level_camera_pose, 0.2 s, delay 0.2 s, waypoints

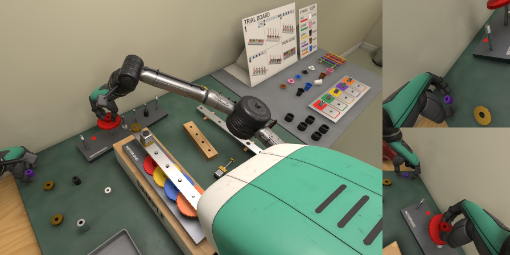R -226 511 476, 0 100 0, -93 0 36, 16, tips 14 30 124, 24 62 126, 7 61 125, -10 43 56, -22 42 50. L -438 606 319, 0 100 0, 32 0 -95, 32, tips 15 -23 125, 24 -70 125, 6 -70 125, -10 -40 66, -21 -39 60. Base. Camera 621, 6 75 66, 100 -8 0
R443628369500600500407500536016t500500500i500500500m500500500r500500500l500500500 L390651330500600500532500405032t500500500i500500500m500500500r500500500l500500500 B500500500

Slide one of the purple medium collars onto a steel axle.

R443628369500600500406500534002t501510497i500495499m500497499r500499500 L390651330500600500531500405022t500495500i500505500m500504501
